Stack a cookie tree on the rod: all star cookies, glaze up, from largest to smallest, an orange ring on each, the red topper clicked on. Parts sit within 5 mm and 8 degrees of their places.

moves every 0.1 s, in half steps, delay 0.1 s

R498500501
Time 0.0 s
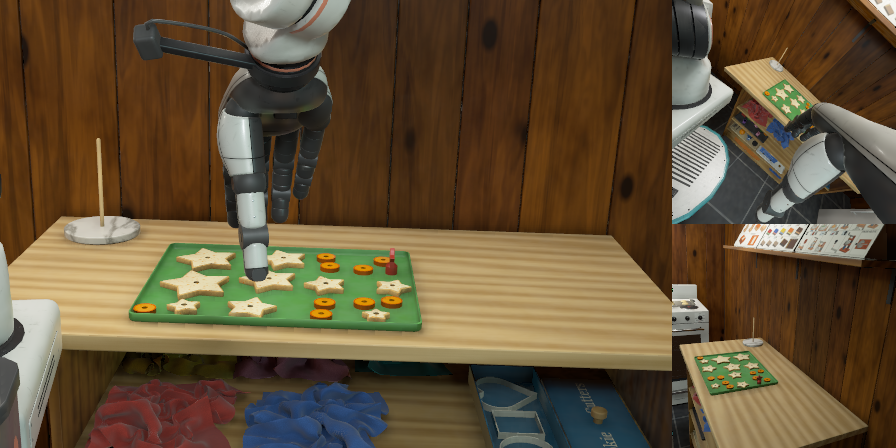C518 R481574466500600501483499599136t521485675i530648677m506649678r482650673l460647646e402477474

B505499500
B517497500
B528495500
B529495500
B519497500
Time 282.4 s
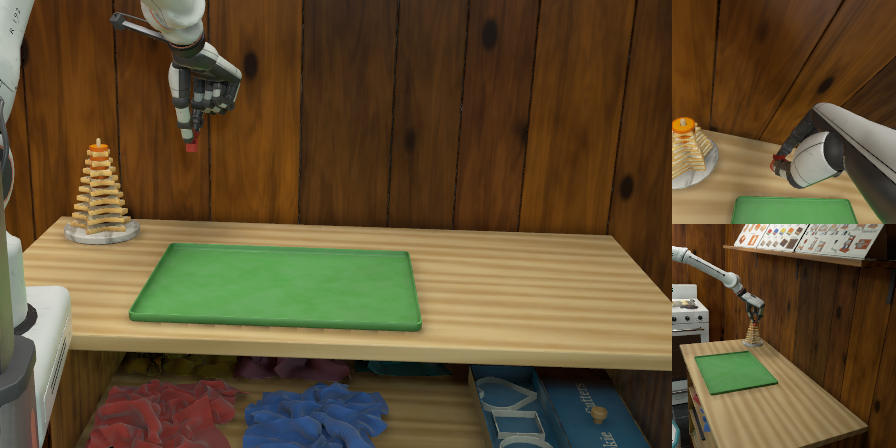C518 R433590671490599509532495594000t521554676i523577678m509564589r486560580l469559572e409492537

R396484537499464503500
R396484537499464503500
R397488536502466503500
R396490534502470503500
R406494531502476503500
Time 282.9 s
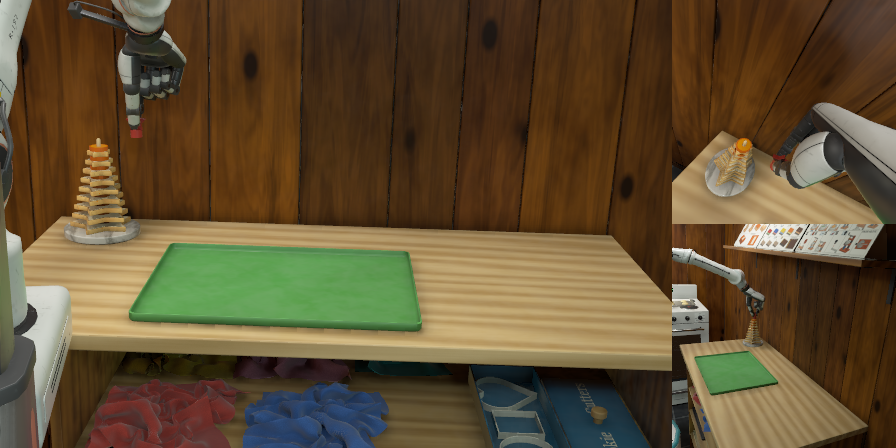C518 R405587680487599505501495600000t521554676i523577678m509564589r486560580l469559572e404496543

R418498528501482502500
R442502520501488502500
R462504512
R483504506
hold
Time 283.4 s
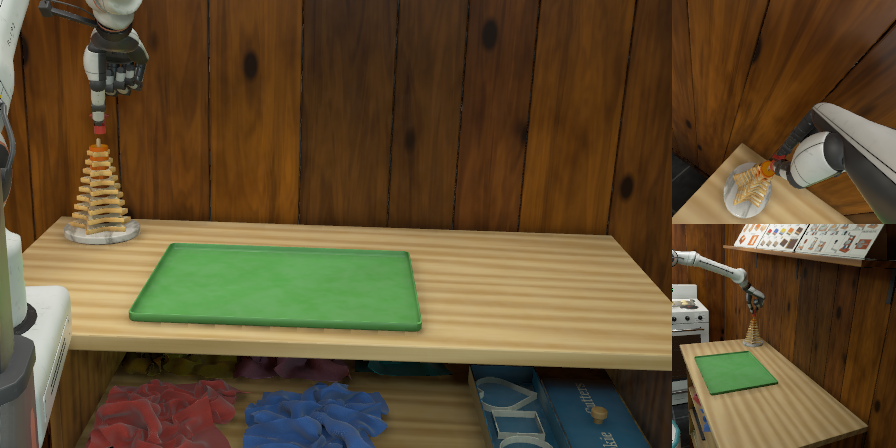C518 R388587686487599503489495599000t521554676i523577678m509564589r486560580l469559572e400501550

hold
R501498497501500502500
hold
hold
hold
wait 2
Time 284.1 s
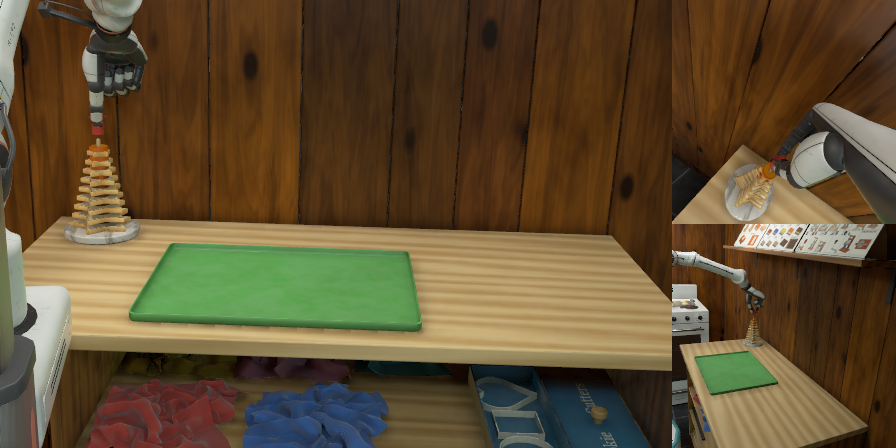C518 R387587686486599504489494599000t521554676i523577678m509564589r486560580l469559572e399502550

R503498498
hold
R501498497
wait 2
R499500498
R499504498
R499506498
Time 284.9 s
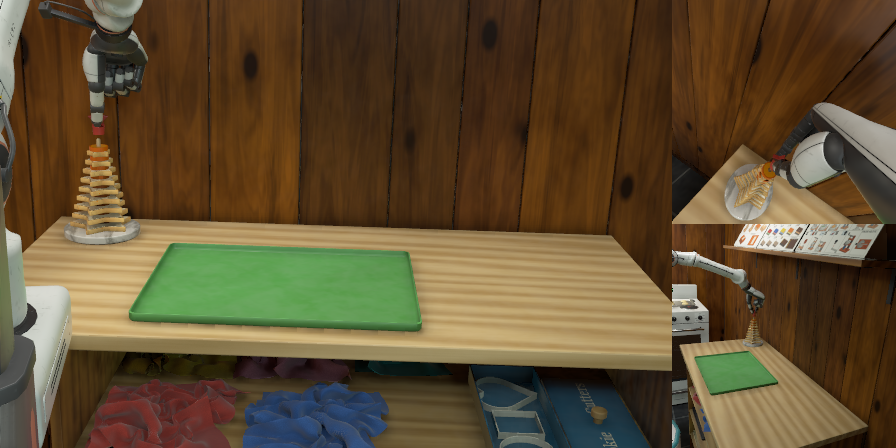C518 R387587686486599504489494599000t521554676i523577678m509564589r486560580l469559572e399502550

R500506496
R500508496
R501508497t503517494r499501499
R500508500
R500508500
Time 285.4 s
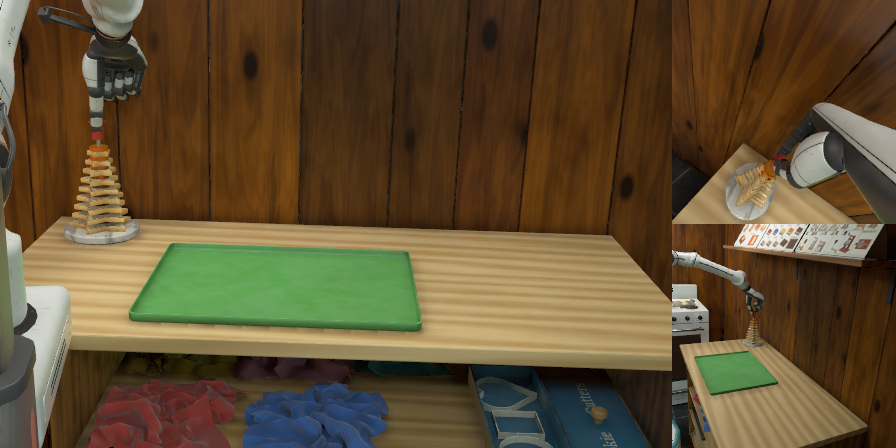C518 R387590686486599504489494599000t521554676i523577678m509564589r486561580l469559572e399502550

R501508497
R501508497
R501508497
R501508497
hold
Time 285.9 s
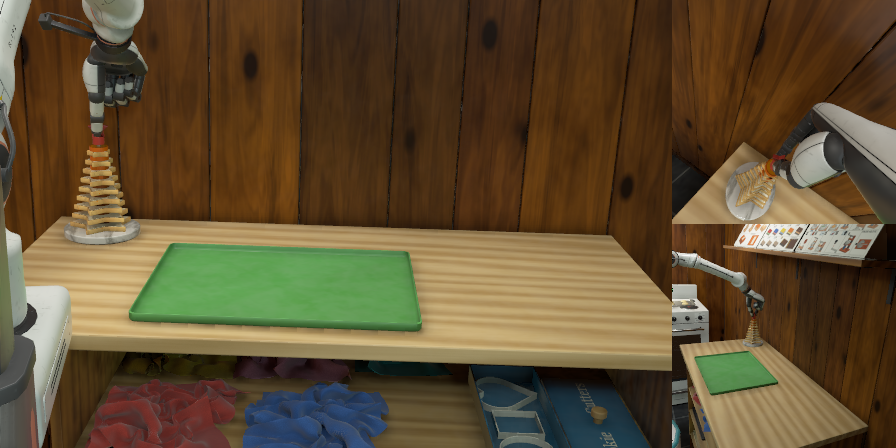C518 R387592686486599504489494599000t521554676i523577678m509564589r485561579l469559572e399503551

R501504497
hold
hold
R501502497
hold
R501500497
R501498497
hold
hold
hold
R501496497
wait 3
Rt502508498i502491497
R501498497t500499500i500499500
Ri500501500
Rt500499500i500501500
Rt500499500i500502500
R501498497t500498500i499502500
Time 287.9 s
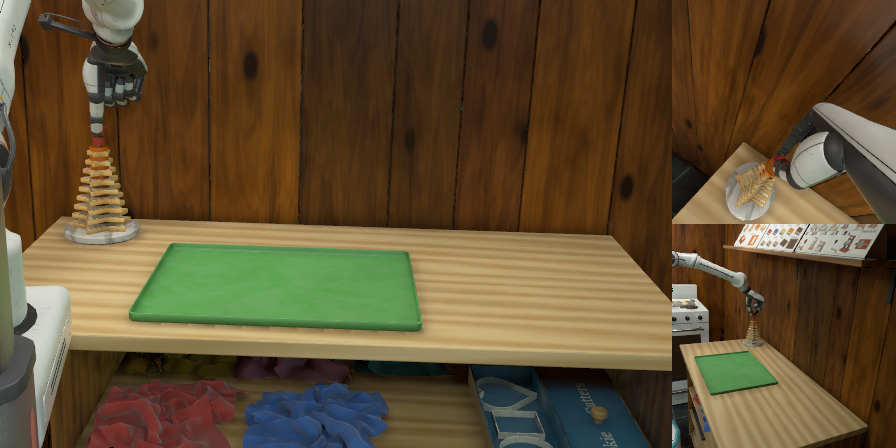C518 R387592686486599504489494599000t521552676i523579678m509564589r485561579l469559572e399503551

R503488498t500491500i498510499m500498506r500498505l501498504
R508478497t500486500i498516499m500499505l500498504
R519464500t500483500i499519500m500498511r501496506l501498508
R531460500t500483500i499517500m500500506r500498507l501498506
R541464498t500490500m499501506r500499506l501500504
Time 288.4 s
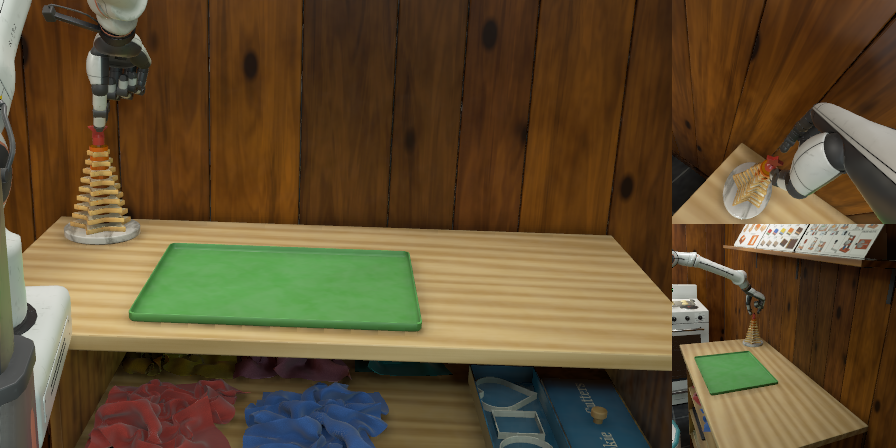C518 R390587686486599504489494599024t521535676i521598678m509562598r486557586l469556579e400502550

R551472491500502500500m499500503r500501505l500500502
R561478473500506500500m500500503r500500503l500500503
R569484452500510500500m500500503r500500503
R571488437500512500500m500500503
R571490432500514500500l501500501
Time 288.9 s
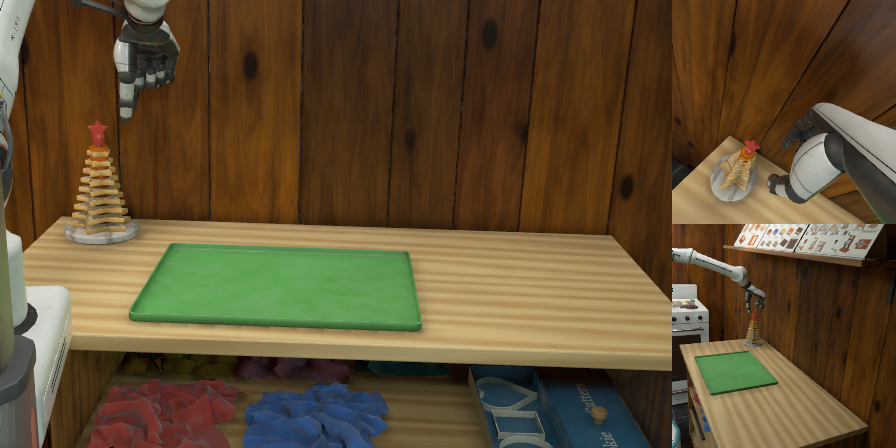C518 R406581680486599505494494600035t521528676i521606678m509562604r486557593l469556584e405497545

R572494427497514499500
R568496427497512499500
R559496432497512499500
R549496443497510499500
R536498459497508499500
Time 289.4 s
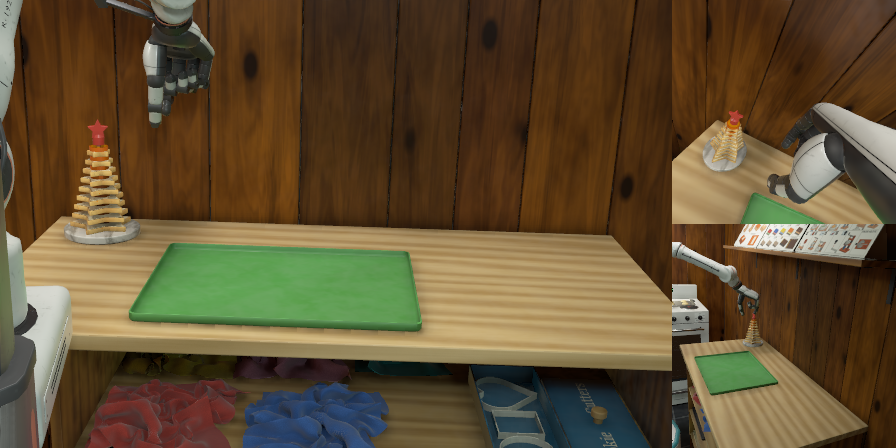C518 R424580662486599508507493600035t521528676i521606678m509562605r486557594l470556585e407488529

R524500473
R509500487
hold
R499498498499500498500
hold
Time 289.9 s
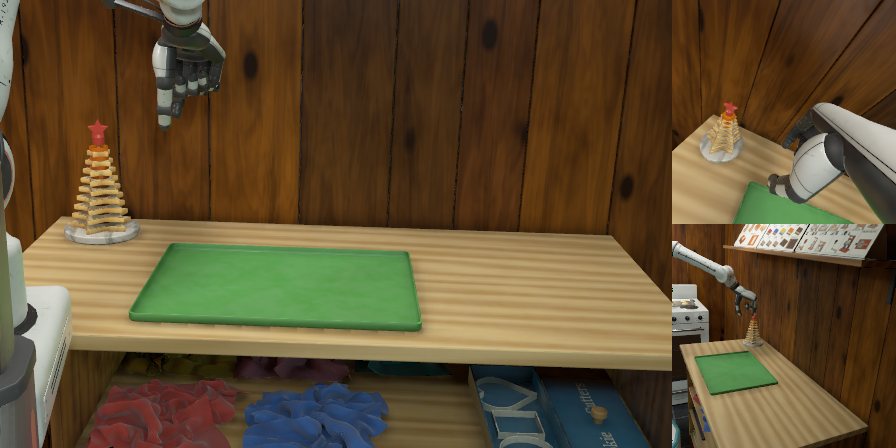C518 R428580657486599507510494599035t521528676i521606678m509562605r486557594l470556585e408486525

hold
hold
hold
hold
hold
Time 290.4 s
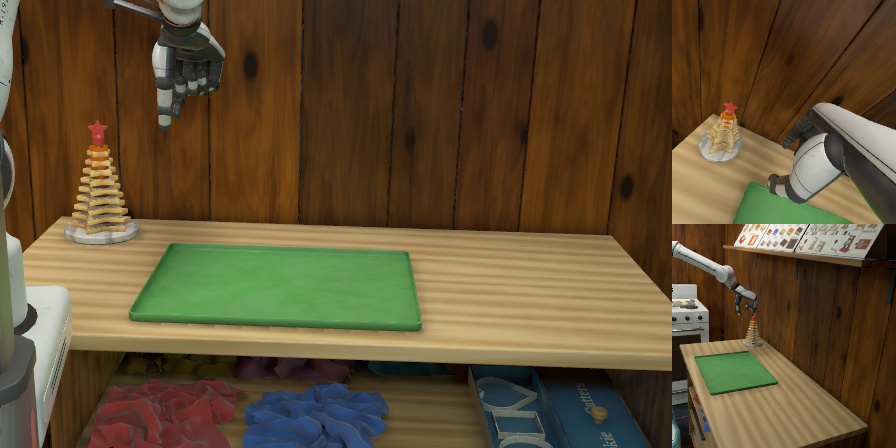C518 R428580657487599507510495599035t521528676i521606678m509562605r486557594l470556585e408486525

hold
hold
hold
hold
hold
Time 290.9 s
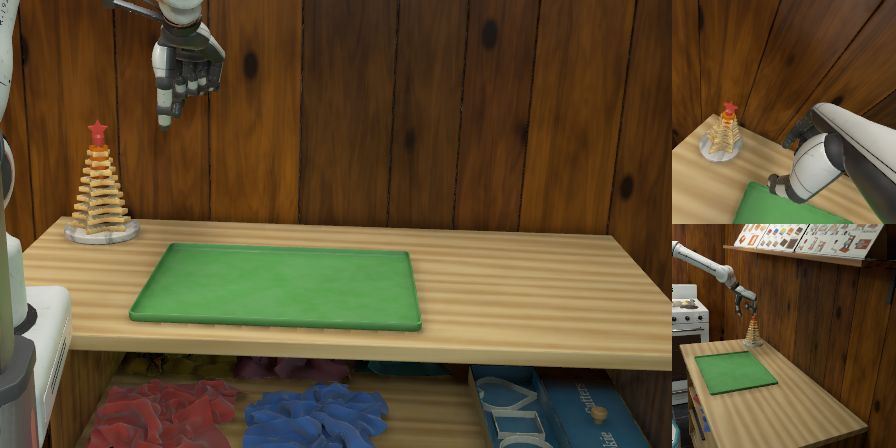C518 R428580657487599507510495599035t521528676i521606678m509562605r486557594l470556585e408486525

done
